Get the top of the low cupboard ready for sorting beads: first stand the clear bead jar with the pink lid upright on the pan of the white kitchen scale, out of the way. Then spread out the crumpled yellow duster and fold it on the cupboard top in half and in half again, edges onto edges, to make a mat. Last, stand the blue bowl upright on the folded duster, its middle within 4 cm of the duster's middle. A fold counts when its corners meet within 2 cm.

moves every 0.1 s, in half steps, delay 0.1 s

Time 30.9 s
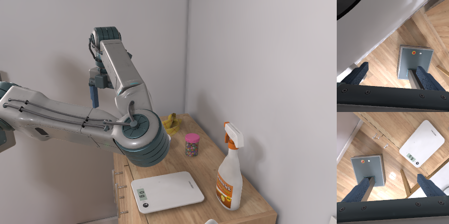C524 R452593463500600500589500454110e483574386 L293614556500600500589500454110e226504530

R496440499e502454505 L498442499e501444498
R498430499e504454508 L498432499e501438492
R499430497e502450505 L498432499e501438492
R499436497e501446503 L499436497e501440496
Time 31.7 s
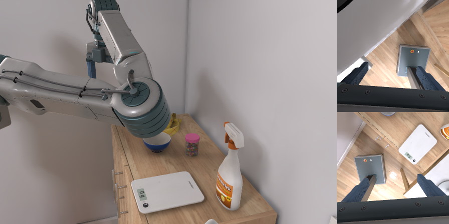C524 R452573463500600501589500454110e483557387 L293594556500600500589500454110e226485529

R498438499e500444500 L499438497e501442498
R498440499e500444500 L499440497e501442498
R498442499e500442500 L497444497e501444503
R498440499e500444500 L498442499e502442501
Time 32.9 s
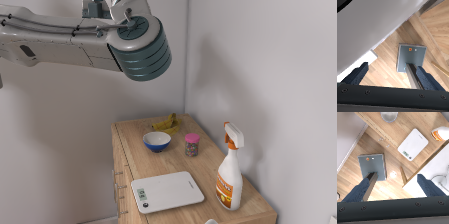C524 R452545463500600501589500454110e483526387 L293566556500600500589500454110e225455529

hold
hold
hold
hold
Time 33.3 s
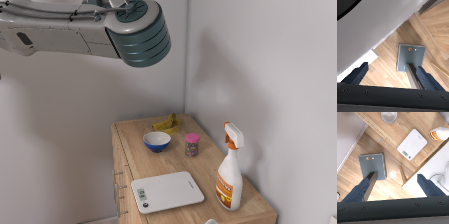C524 R452540463500600500589500454110e483521386 L293562556500600500589500454110e226451530

hold
R496498499501502503500
R492498506502504507500
R487500512504508512500e502506505
R482502519505512517500e503512503
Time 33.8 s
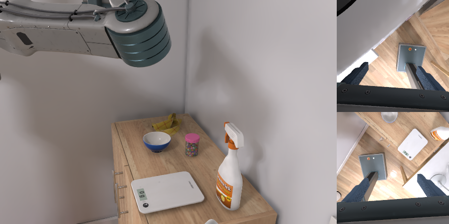C524 R451540463499600501588501453110e483521386 L293561556500600500589500454110e226451530

R478504526506516524500e502512505
R471504534507520532500e504516508
R466502541507526539500e503520510
R463498549507532545500
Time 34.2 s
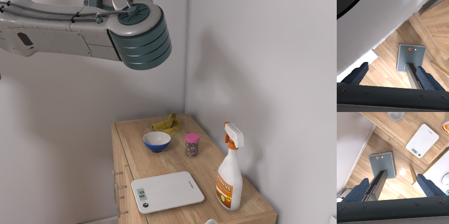C524 R448541468486599505583514446110e483523387 L293561556500600500589500454110e226451530

R463494557506538553500
R462488565504544559500
R465482573502550566500
R471474581499556574500
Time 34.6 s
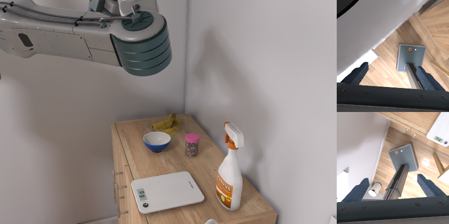C524 R442541477460590514562538432110e484527389 L293561556500600500589500454110e226451530

R483468589494562581500
R499462597490568588500
R520458603483572596500
R546458608477576604500
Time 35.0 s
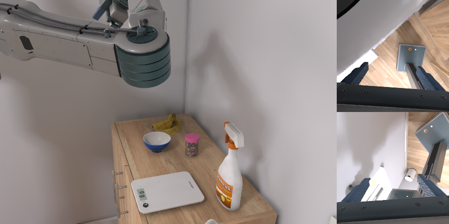C524 R439536492431565532512554417110e484534391 L293561556500600500589500454110e226451530

R575464612473580611500
R610478614468582618500
R646498608463586627500
R682526597460586634500
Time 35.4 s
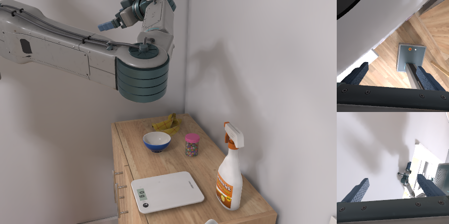C524 R450530511424523560445527421110e483542391 L293561556500600500589500454110e226451530

R711560580459588638500
R726592556465588634500
R719616530475588618500
R686626507483586588500
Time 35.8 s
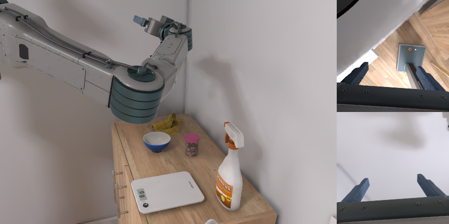C524 R484538526459490591421454459110e479553390 L293561556500600500589500454110e226451530

R638624494485582548500
R586614486480570514500
R548608483469558493500
R533612480457550489500
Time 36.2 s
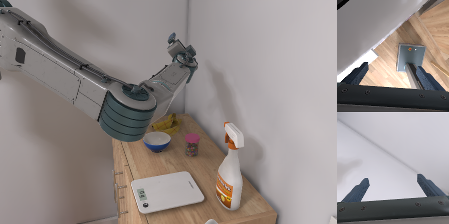C524 R511559526509491599435424499110e475561387 L293561556500600500589500454110e226451530

R539614476450548497500
R556614469451550512500
R572606464456554527500
R581596459463560538500
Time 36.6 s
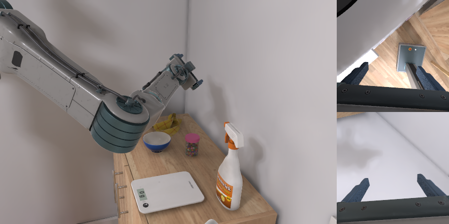C524 R519579523538516591440430538110e471567386 L293561556500600500589500454110e226451530

R575590457469562546500
R560588456472564549500
R540586455473562552500
R518584456473558552500
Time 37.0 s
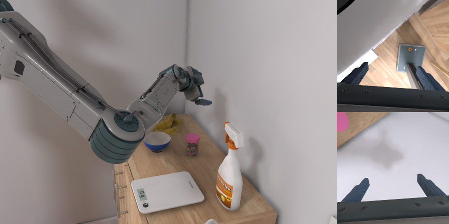C524 R532596516559545568477430567110e468579394 L293561556500600500589500454110e226451530

R498578459474554554500
R481574464476554555500
R467570469480562561500
R458562474492572565500
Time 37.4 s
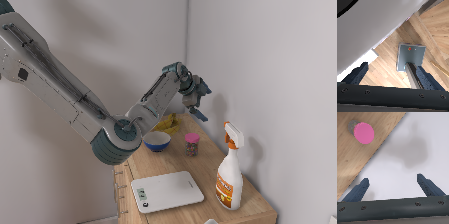C524 R533610509557572539522440577110e465588406 L293561556500600500589500454110e226451530

R462550480503582563500
R471538485511584553500
R480530491514584543500
R484524492512580536500
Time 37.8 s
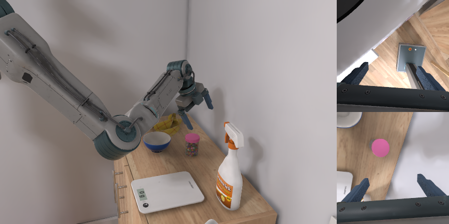C524 R527620506539590517572458556110e463593419 L293561556500600500589500454110e226451530

R483520494512576532500
R482516496511572529500
R482516496507568528500
R484512498506564525500
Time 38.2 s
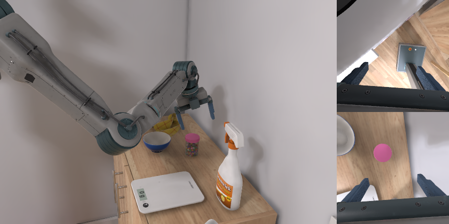C524 R525624505527596510594471519110e463594425 L293561556500600500589500454110e226451530

R484512498503558522500
R484508498501554520500
R484506498500550519500
R484506498500546517500
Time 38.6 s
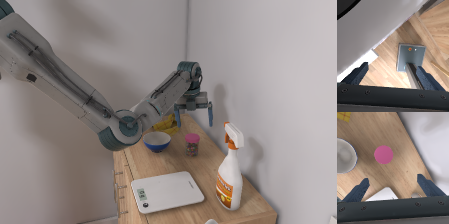C524 R522627505514599505597487478110e463594430 L293561556500600500589500454110e226451530

R485504501499542515500
R487502500498536512500
R487500500499532510500
R490500499499526510500
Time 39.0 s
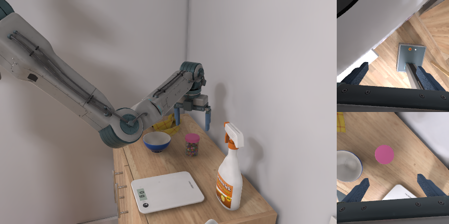C524 R520628505506600502588496453110e464593433 L293561556500600500589500454110e226451530

R492500499499522508500
R494498500498516506500
R494498500499510504500
R496498499499506502500
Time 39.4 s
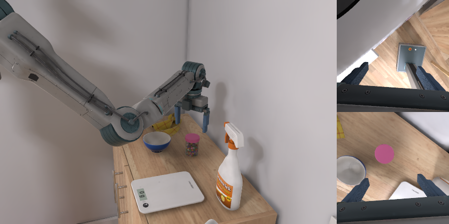C524 R518629505501600500581500441110e464593435 L293561556500600500589500454110e226451530

hold
hold
hold
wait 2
R497496497
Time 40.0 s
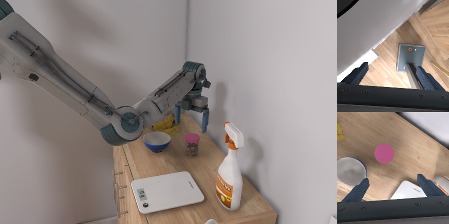C524 R518629505500600500579500439110e464593435 L293561556500600500589500454110e226451530

hold
hold
hold
R503514516500500500495
R507534532500500500488
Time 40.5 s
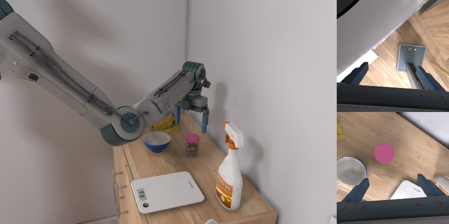C524 R518629505500600500579500439110e464593435 L293561556500600500589500454110e226451530

R511558553
R514570562500500500490
R511576557
R510572542501500498493
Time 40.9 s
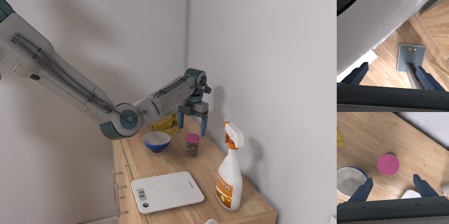C524 R520639514499600500579501439092e461594445 L293561556500600500589500454110e226451530

R505568523
R503564510501500498495
R499560502
R500552500
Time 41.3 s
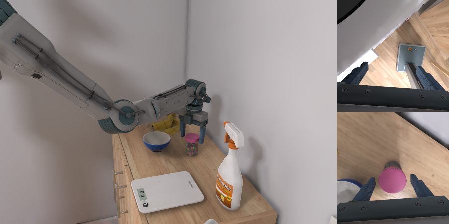C524 R521651518499600500579500439080e458595453 L293561556500600500589500454110e225451530

R498534499
R498516499
hold
R499498497501500498460
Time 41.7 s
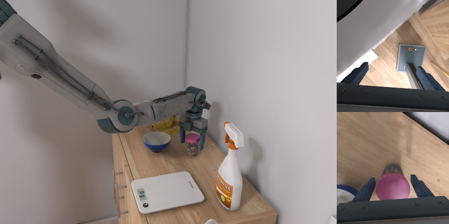C524 R521657519500600500579500439080e457595455 L293561556500600500589500454110e226451530

R499496497501500498460
R499496497500500500460
hold
R500498500
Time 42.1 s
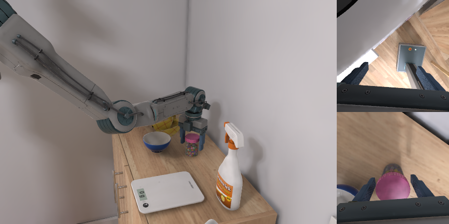C524 R521657518500600500579500439070e457595454 L293561556500600500589500454110e226451530

R500498500500500500460
R500498500500500500490
R499498497500500500490
R499498497500500500490
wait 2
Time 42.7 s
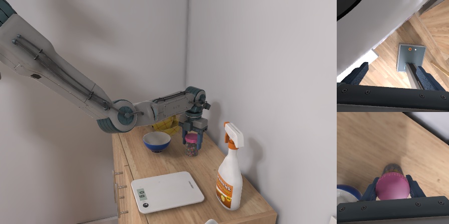C524 R521657518500600500579500439058e457595455 L293561556500600500589500454110e226451530

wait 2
R499470497
R498442495
R491420471500502500500
R480422442500506500500
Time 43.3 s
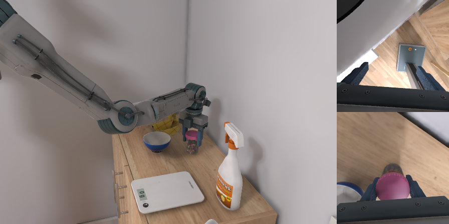C524 R521652518500600500579500439058e457595454 L293561556500600500589500454110e226451530

R469446408500510500500
R460472386502512501500
R457494372502512501500
R454502367499512502500
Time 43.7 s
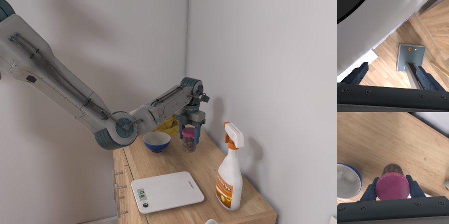C524 R516644503501600500576500435058e459597436 L293561556500600500589500454110e225451530

R454504367499514502500
R456504369499514502500
R456506374499512502500
R457508378499510502500 L496498499
